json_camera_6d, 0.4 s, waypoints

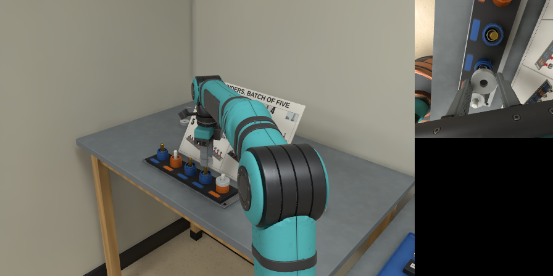R -2 65 1164, -2 90 43, 30 -41 86, 41. Base. Camera 664, 1 -90 -43
{"arm": {"position": [-0.002, 0.065, 1.164], "rotation": [-0.954, -0.143, 0.262, 0.298, -0.408, 0.863], "gripper": 0.041}, "base": [0.000, 0.000, 0.000]}

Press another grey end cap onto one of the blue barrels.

{"arm": {"position": [-0.004, 0.097, 1.182], "rotation": [-0.956, -0.145, 0.255, 0.292, -0.414, 0.862], "gripper": 0.033}, "base": [0.000, 0.000, 0.000]}
